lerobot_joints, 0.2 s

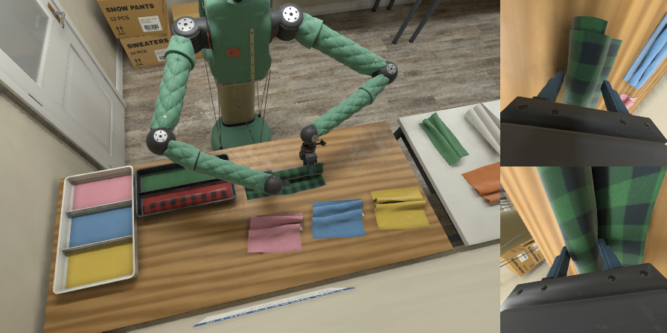R joints 83 23 -103 88 -68 87 -28, 708 4 37, -51 0 -86, 86 0 -51, 52. L joints 68 57 -89 123 42 -72 164, 699 241 37, 48 0 -88, 88 1 48, 70. Torso joints 685. Base. Camera 1195 -180 1272, -42 9 -90, 20 98 1
{"right_j1.pos": 83.4, "right_j2.pos": 23.0, "right_j3.pos": -103.5, "right_j4.pos": 87.7, "right_j5.pos": -68.3, "right_j6.pos": 87.3, "right_j7.pos": -28.5, "right_grip.pos": 47, "left_j1.pos": 67.7, "left_j2.pos": 57.5, "left_j3.pos": -89.4, "left_j4.pos": 123.3, "left_j5.pos": 41.6, "left_j6.pos": -72.0, "left_j7.pos": 164.5, "left_grip.pos": 64, "t1.pos": 684.9, "forward.pos": 0.0, "left.pos": 0.0, "turn_left.pos": 0.0}

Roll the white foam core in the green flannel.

{"right_j1.pos": 82.0, "right_j2.pos": 21.7, "right_j3.pos": -102.7, "right_j4.pos": 83.6, "right_j5.pos": -63.9, "right_j6.pos": 91.4, "right_j7.pos": -30.9, "right_grip.pos": 43, "left_j1.pos": 65.8, "left_j2.pos": 57.9, "left_j3.pos": -89.5, "left_j4.pos": 124.6, "left_j5.pos": 33.7, "left_j6.pos": -70.8, "left_j7.pos": 167.5, "left_grip.pos": 64, "t1.pos": 686.3, "forward.pos": 0.0, "left.pos": 0.0, "turn_left.pos": 0.0}
